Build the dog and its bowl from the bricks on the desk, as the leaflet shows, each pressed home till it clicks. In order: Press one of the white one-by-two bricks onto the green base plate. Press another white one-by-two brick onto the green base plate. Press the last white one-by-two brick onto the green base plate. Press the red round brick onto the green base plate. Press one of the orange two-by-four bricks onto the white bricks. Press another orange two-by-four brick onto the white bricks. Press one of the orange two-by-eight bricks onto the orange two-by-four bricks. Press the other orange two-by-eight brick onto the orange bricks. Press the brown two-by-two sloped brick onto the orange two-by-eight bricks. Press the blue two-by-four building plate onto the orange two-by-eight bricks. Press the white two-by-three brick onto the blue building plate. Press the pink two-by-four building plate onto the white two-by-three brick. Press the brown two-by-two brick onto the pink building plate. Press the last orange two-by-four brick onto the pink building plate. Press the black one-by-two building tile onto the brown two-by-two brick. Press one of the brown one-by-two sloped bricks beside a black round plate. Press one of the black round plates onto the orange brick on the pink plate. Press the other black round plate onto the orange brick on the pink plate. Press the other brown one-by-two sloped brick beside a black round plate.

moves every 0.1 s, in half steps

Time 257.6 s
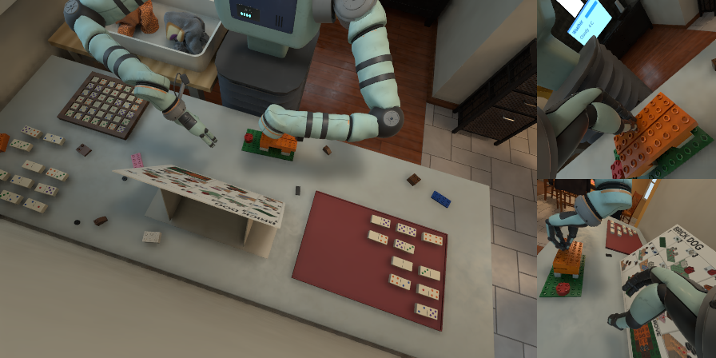C566 R457674359523595521566501425046t512510604i518568605m504569605e379627418 L515691378500600499480499402000t512465605i517458605m504459606e579638354

L501502503
hold
L501500503i501499499
L502502501i501499499
Li500499499
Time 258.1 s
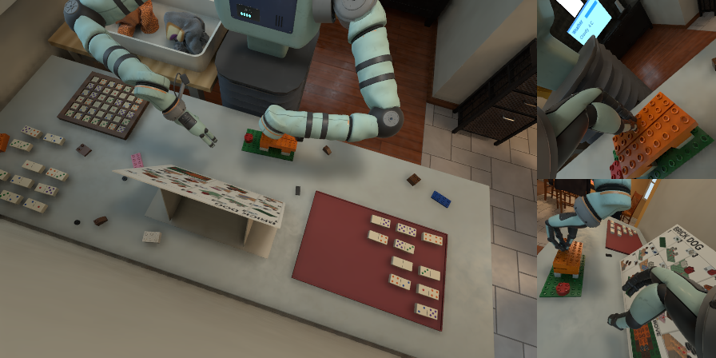C566 R457674359523595521566501425046t512510604i518568605m504569605e379627418 L515692378500600499480499402000t512465605i518458605m504459606e579639354

L501504503i500499499
Li500499499
L501506503i500499499
L502508501503500499500i500499499
L502508501
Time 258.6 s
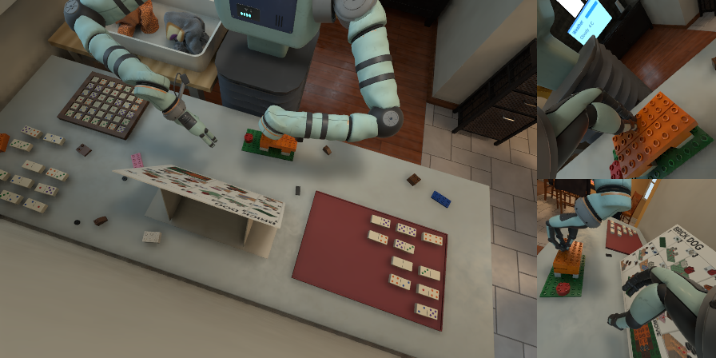C566 R457674360523595521566501425046t512510604i518568605m504569605e379627418 L515692378500600500480500402000t512465605i517458605m504459606e579639354

L501510503t500496499
L501512503
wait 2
L503514503
L503516503
L501516503
